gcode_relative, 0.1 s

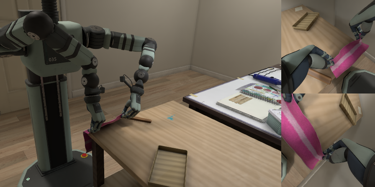R 416 4 31, -27 -21 -94, 95 11 -30, 0, tips 9 33 105, 20 39 104, 4 43 107, -10 38 103. L 408 161 38, -38 -50 -78, -93 19 33, 0, tips 12 -34 105, 18 -42 105, 2 -37 105, -11 -38 102. Camera 1144 -387 544, -69 61 -39, 64 76 5

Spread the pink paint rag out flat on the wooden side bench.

T1 G91 G1 X18.3 Y1.9 Z-1.8 A0.5 B-0.7 C-0.5 S0.0
T2 G91 G1 X17.9 Y1.3 Z-1.6 A0.8 B-0.4 C0.5 S0.0
